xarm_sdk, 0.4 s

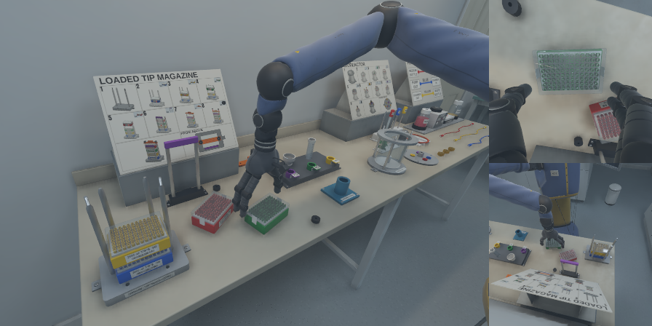R 692 -190 66, 0 0 -100, 29 96 0, 142, tips 0 -83 177, 15 82 178, -15 82 178. Base. Camera 433 357 542, 44 -74 -50, -85 -53 4
arm.set_servo_cartesian([692.5, -190.4, 65.5, -179.9, 0.1, 162.9])
arm.set_gripper_position(794)
arm.move_thumb(0.0, -83.0, 177.0)
arm.move_index(15.2, 81.8, 178.3)
arm.move_middle(-15.2, 81.9, 178.2)
base.move(0.0, 0.0, 0.0)

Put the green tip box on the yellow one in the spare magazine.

arm.set_servo_cartesian([692.0, -190.4, 33.1, -180.0, 0.5, 162.6])
arm.set_gripper_position(754)
arm.move_thumb(0.0, -81.3, 177.3)
arm.move_index(15.2, 79.1, 178.6)
arm.move_middle(-15.2, 79.2, 178.5)
base.move(0.1, 0.0, 0.0)
